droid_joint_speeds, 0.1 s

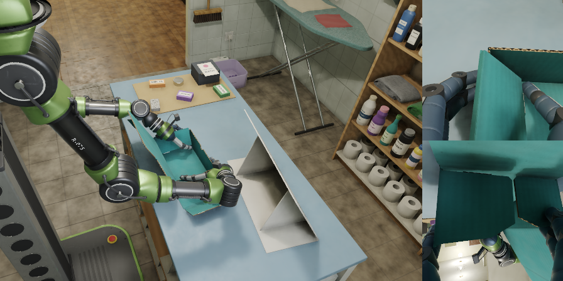R joints 11 14 60 71 -75 148, 504 -101 66, -34 80 -49, -92 -38 1, 126, tips 0 -76 145, 12 76 146, -12 71 147. L joints -11 -11 90 49 -40 55, 531 104 32, 73 4 -69, 1 -100 -5, 52, tips 0 47 146, 12 -22 146, -12 -21 146. Torso joints 745. Base. Camera 142 -864 1025, 34 64 -69, 91 -42 6

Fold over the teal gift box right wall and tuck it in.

[0.00, 0.00, 0.00, 0.00, 0.00, 0.00, 0.08, 0.000, 0.000, 0.000, 0.000, 0.000, 0.000, 0.000, 0.000, 0.000, 0.02, 0.01, 0.00, 0.01, -0.02, -0.01, 0.63, 0.000, 0.000, 0.000, 0.000, 0.015, 0.000, 0.000, 0.020, 0.000, 0.000, 0.000, 0.000, 0.00]
